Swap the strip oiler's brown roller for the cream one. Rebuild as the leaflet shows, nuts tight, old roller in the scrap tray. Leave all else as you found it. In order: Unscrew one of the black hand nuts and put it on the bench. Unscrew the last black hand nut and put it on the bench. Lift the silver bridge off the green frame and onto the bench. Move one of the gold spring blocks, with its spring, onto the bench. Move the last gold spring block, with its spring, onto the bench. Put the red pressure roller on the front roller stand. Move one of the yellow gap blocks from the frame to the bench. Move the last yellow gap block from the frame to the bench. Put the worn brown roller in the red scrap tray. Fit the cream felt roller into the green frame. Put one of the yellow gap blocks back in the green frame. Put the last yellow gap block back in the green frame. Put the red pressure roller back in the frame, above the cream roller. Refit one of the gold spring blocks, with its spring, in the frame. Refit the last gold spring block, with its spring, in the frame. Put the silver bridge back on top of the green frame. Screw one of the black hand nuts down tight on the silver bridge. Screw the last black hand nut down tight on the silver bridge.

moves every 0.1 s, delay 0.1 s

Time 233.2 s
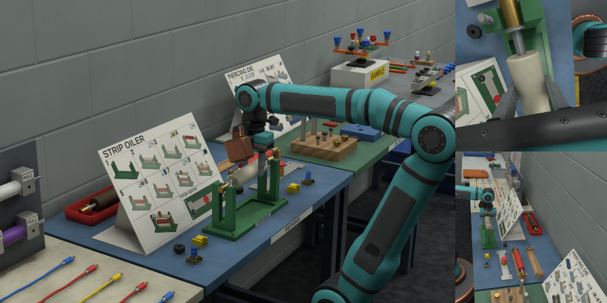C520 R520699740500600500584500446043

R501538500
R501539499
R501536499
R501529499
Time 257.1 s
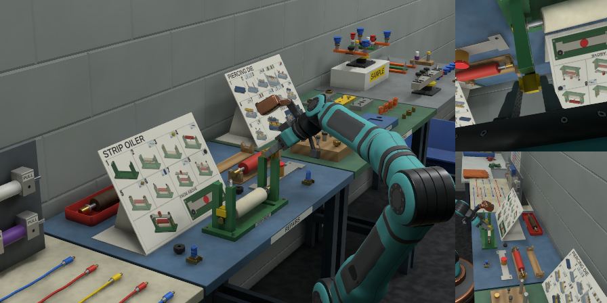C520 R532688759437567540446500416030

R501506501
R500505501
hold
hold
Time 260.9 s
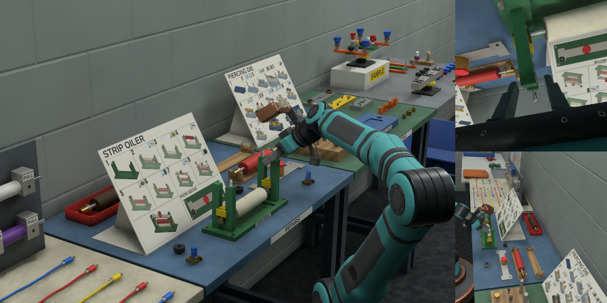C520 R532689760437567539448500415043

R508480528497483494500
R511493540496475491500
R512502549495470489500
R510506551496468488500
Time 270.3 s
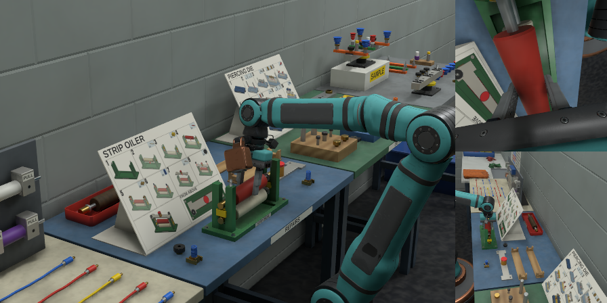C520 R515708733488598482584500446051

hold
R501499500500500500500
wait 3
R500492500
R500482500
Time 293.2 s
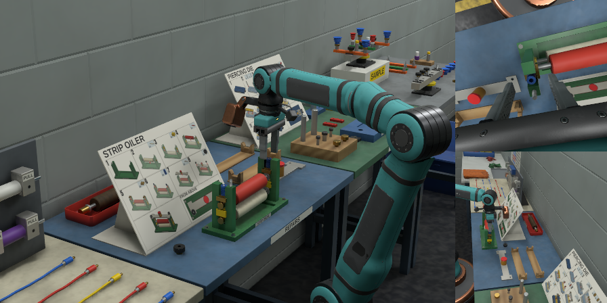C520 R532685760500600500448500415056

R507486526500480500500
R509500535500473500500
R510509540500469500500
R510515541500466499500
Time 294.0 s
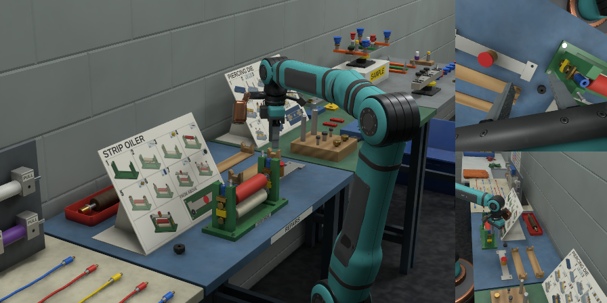C520 R538691786499600500520500402056

R510526538500466499500
R509526538500465499500
R509526538500465500500
R510525537501466500500
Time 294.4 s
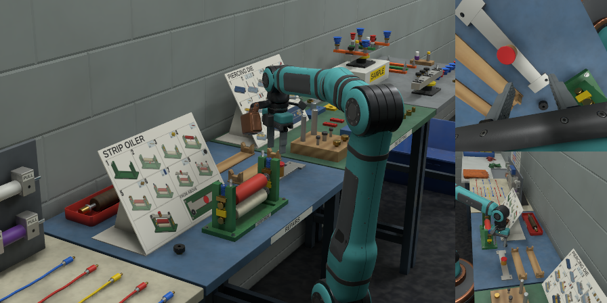C520 R541701800500600500560500420056

R509523534501469500500
R507518527501475500500
R505512518500483500500
R503506508500491500500
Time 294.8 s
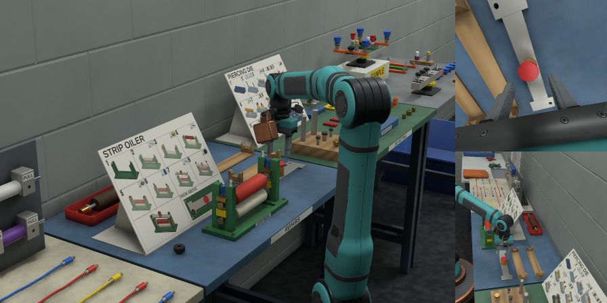C520 R544708811499600500583500444056

hold
R501499500
hold
hold
hold
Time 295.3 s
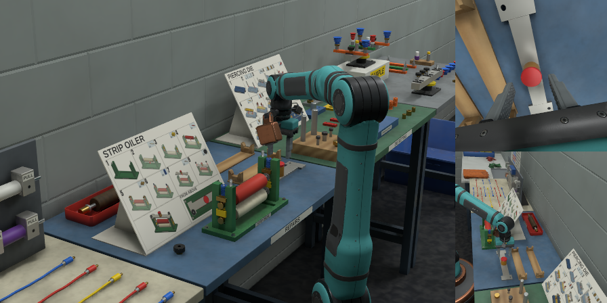C520 R544709812500600500584500446056

hold
R500498498
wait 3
R501505499
R501512498
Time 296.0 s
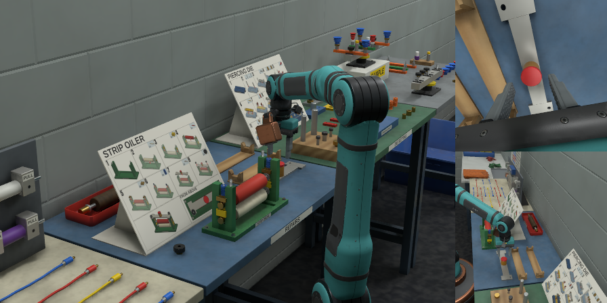C520 R544709812500600500584500446056

R501522498
R500529498
R500532499
R500531499
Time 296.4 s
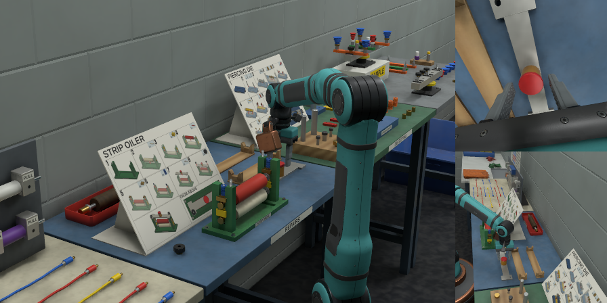C520 R544719812500600500584500446056

R501525499
R501520499
R501511499
hold
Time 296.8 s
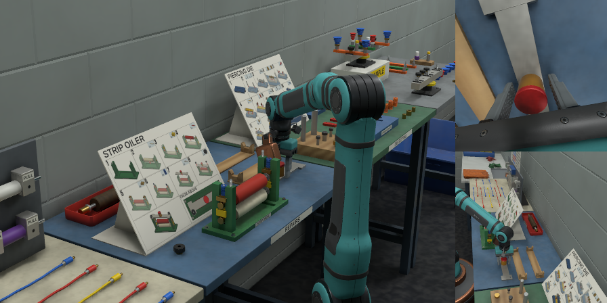C520 R544727812500600500584500446056

hold
R500498499500500500460
R500499499500500500460
R500499499500500500460
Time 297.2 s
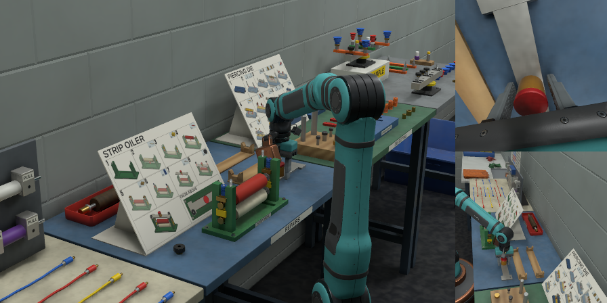C520 R544728812500600500584500446040

R501499499501500500490
R501499499501500500490
R501499499500500500490
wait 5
R500491499500500500500
R500480499
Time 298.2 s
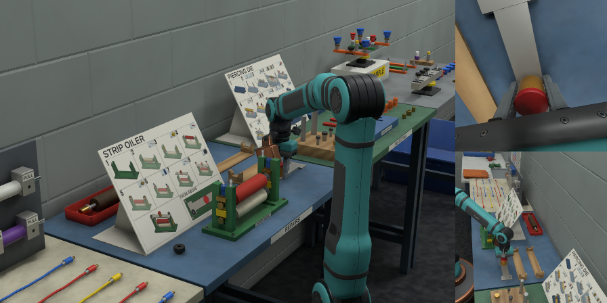C520 R544727812500600500584500446040

R500462499
R501447499
R501437499
R501433499
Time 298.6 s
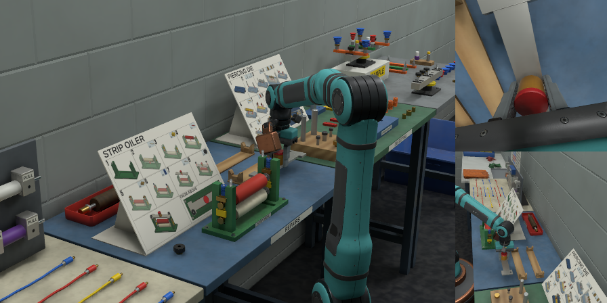C520 R544711812500600500584500446040

R500433497
R498434493
R494440482
R490448469
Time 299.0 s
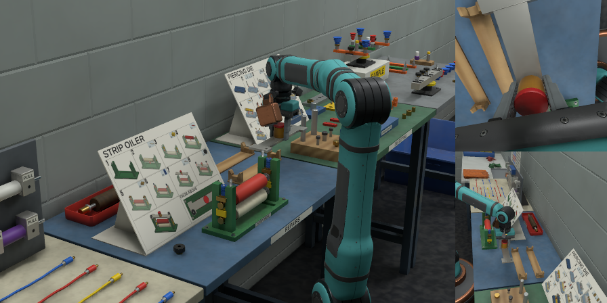C520 R543688809500600500584500446040

R485463454
R481478445
R478490439
R477496438
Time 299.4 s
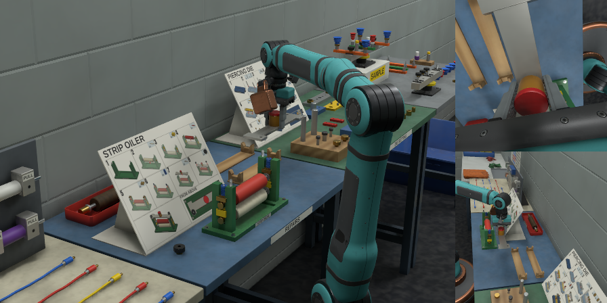C520 R537678792500600500584500446040

R478498437
R478499437
R478499437
R477499437
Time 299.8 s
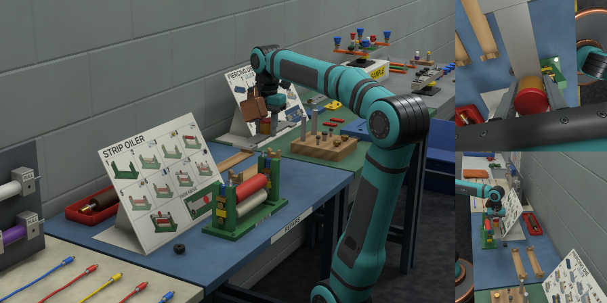C520 R529678769501600501584500446040

R478499437
R478499438
R478499439
R479500442
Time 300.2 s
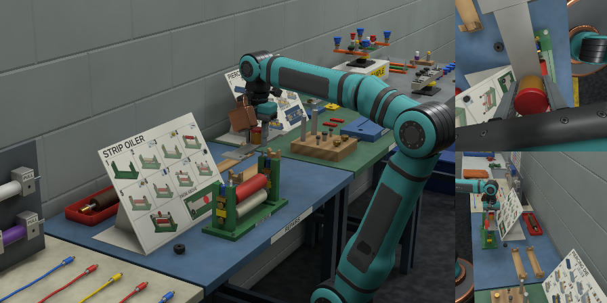C520 R520678747501600501584500446040

R484500453
R489499467
R494499482
hold
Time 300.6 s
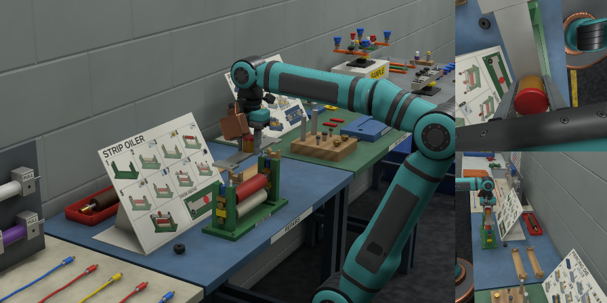C520 R516678733500600500584500446040

hold
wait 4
R501499501
hold
hold
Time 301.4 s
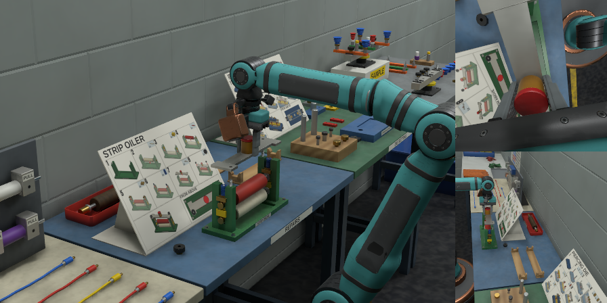C520 R516678733500600500584500446040

hold
R501508500
R501517500
R501519500
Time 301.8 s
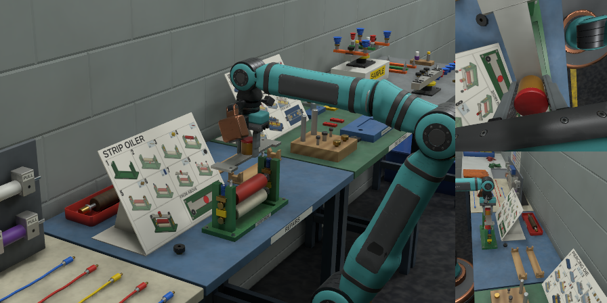C520 R516682733500600500584500446040

R500513500
R500509500
R501507500
R501505500
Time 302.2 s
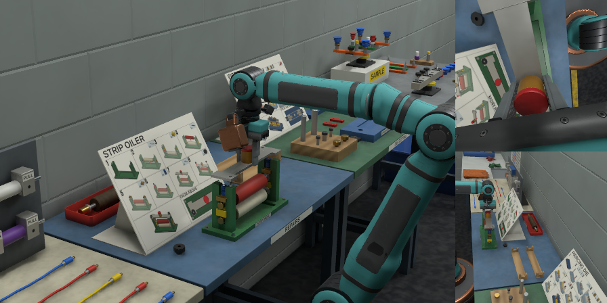C520 R515686733500600500584500446040

hold
hold
hold
R501502499
R501505500
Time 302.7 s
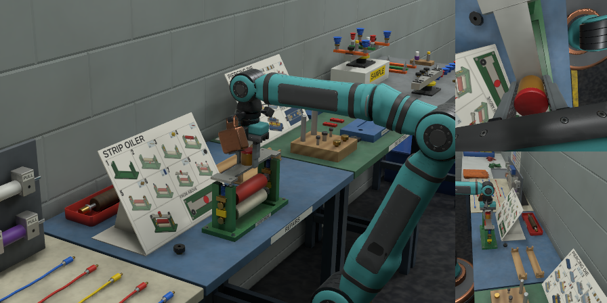C520 R515687733500600500584500446040

R501508500
R501507500
R501505499
hold
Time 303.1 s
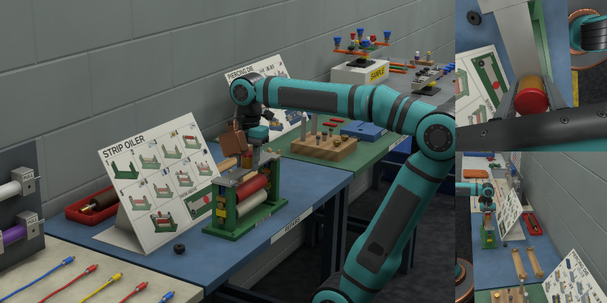C520 R516690733500600500584500446040

hold
R500500500
hold
R501498500
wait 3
R500499500500500500516
hold
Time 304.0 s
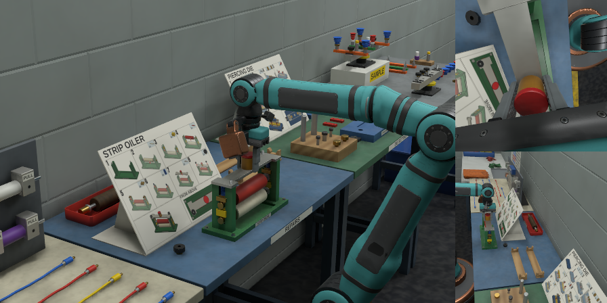C520 R516691733500600500584500446040

hold
hold
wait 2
R501493500
R501483500
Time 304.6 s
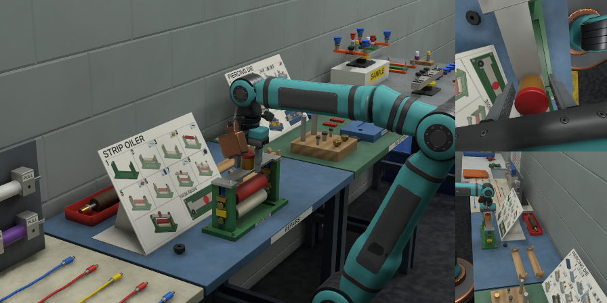C520 R516690733500600500584500446056

R501469500
R500459499500500500490
R495460494500499500500
R489469486500497500500
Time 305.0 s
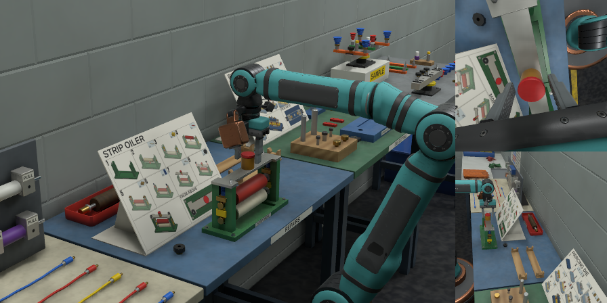C520 R515679733500600500584500446056

R479486474500494500500
R471500463500492500500
R464510455500490500500
R462514452499489501500
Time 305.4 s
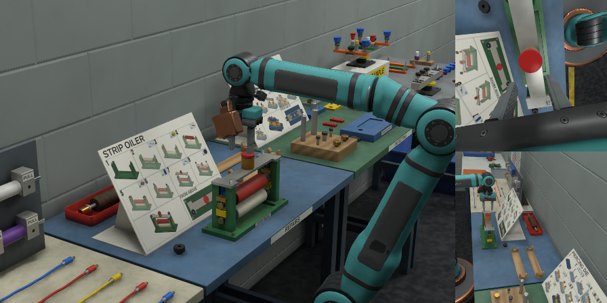C520 R507675723500600501588500453046

R462519452499489501500
R463524454499489501500
R465530456499488500500
R466535458499488500500
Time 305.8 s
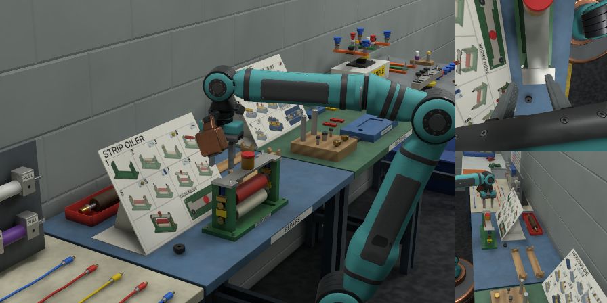C520 R494682706500600501594500465046

R468540461499489501500
R470543463499489501500
R472545464499489501500
R473545465499489501500
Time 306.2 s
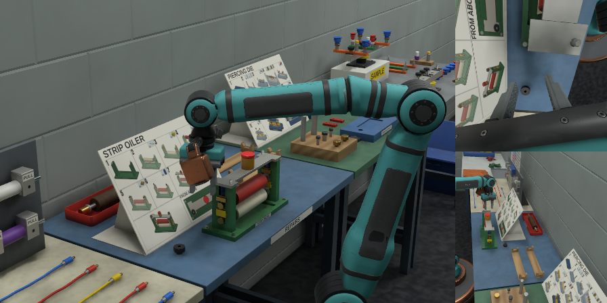C520 R482697692500600501598500479046

R473545466499489500500
R475543468499490500500
R480535474499492500500
R486524482499494501500
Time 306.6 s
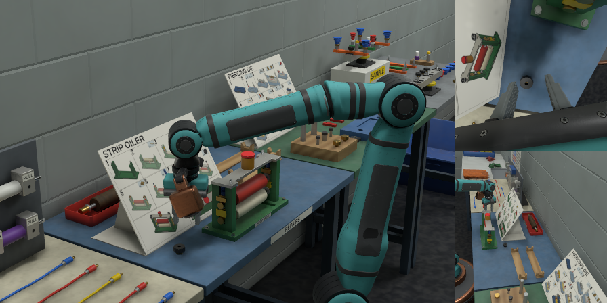C520 R472713680501600501600499492046

R493512491
R498505496
hold
hold
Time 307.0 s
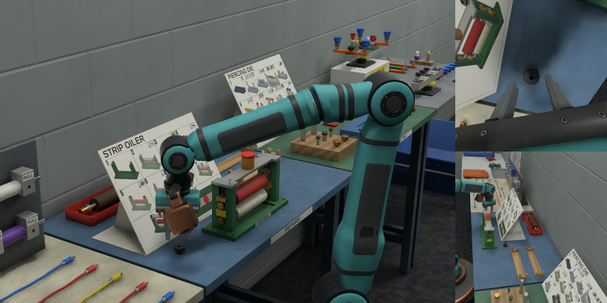C520 R469717676500600500600500496046

hold
R501503500
R501508500
R501516500
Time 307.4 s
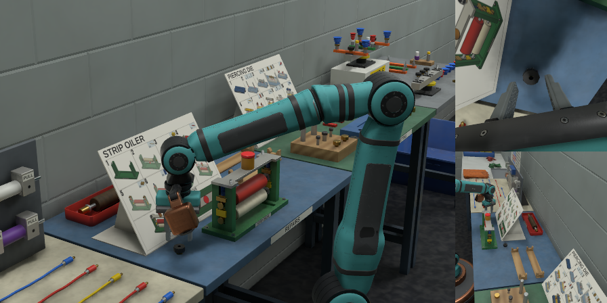C520 R470719676500600500600500496046

R501520500
R501519500
R501515500
R501508500
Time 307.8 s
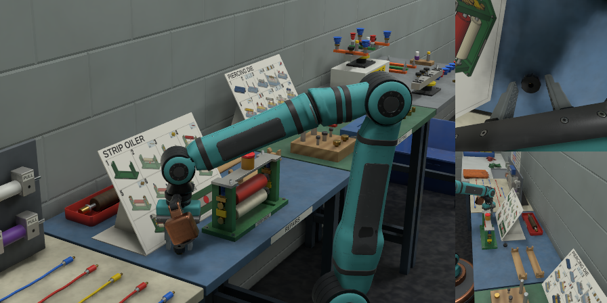C520 R470726676500600500600500496046

hold
hold
R501499500500500500460
R500499500500500500460
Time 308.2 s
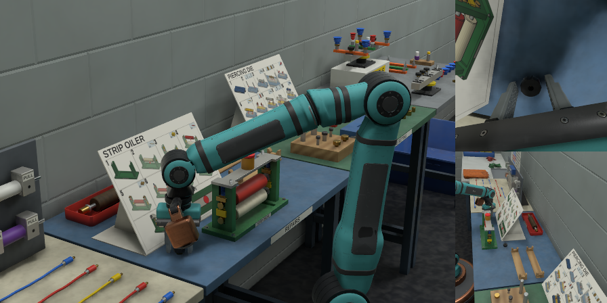C520 R470727676500600500600500496044

R500499500500500500460
R501499500500500500490
R501499501500500500490
R501499500500500500490
hold
R501499500
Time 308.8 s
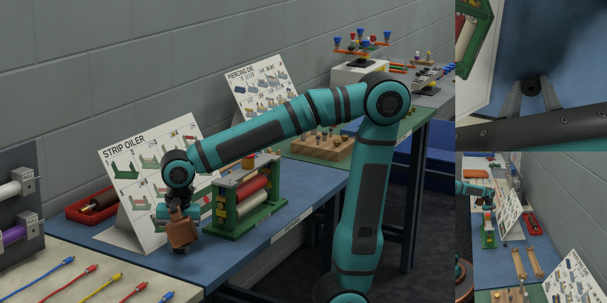C520 R469727676500600500600500496030

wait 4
R501492500
R502482501
R507468505500498500500
R513457510500497500500
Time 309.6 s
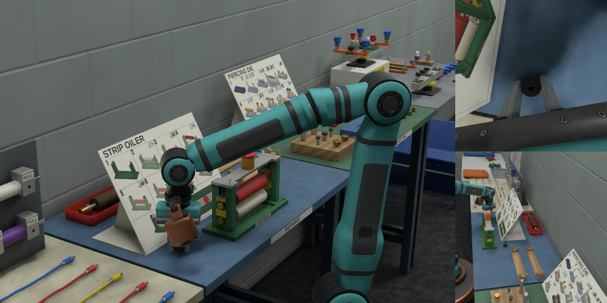C520 R470723677500600500600500496030

R520450515500495500500
R525448519500494500500
R529449522500493500500
R531451524500493500500
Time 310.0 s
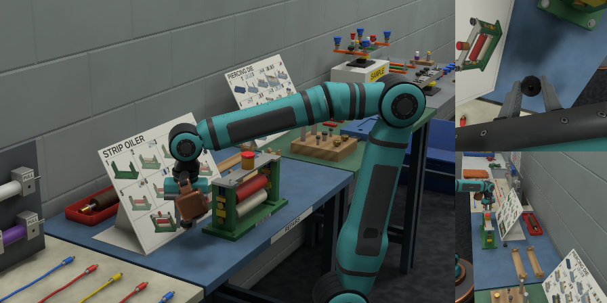C520 R477706682500600500600500502030

R534454526501493500500
R536457528501493500500
R539461530501493499500
R540465531501494499500
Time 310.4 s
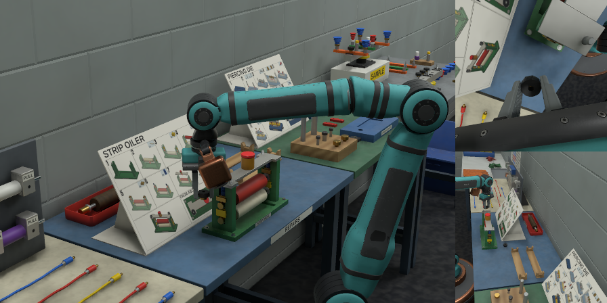C520 R489689692499600499599501512030

R538470529501494499500
R533476525501495500500
R523488517
R512500510
